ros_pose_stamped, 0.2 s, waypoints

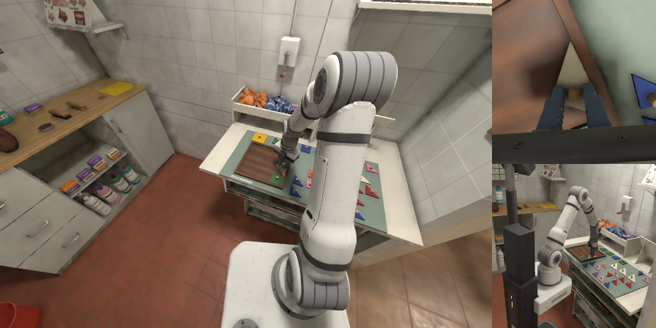R 537 12 38, 0 0 -100, -63 -78 0, 22. Base. Camera 1 156 662, 64 5 -76, 8 -100 0
pose: {position: {x: 0.5368, y: 0.0123, z: 0.0377}, orientation: {x: -0.943, y: 0.333, z: 0.002, w: 0.001}}
gripper: {position: 0.0216}
base: {forward: 0.0000, left: 0.0000, turn_left: 0.000}

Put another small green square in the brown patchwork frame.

pose: {position: {x: 0.5370, y: 0.0124, z: 0.0564}, orientation: {x: -0.943, y: 0.333, z: 0.002, w: 0.001}}
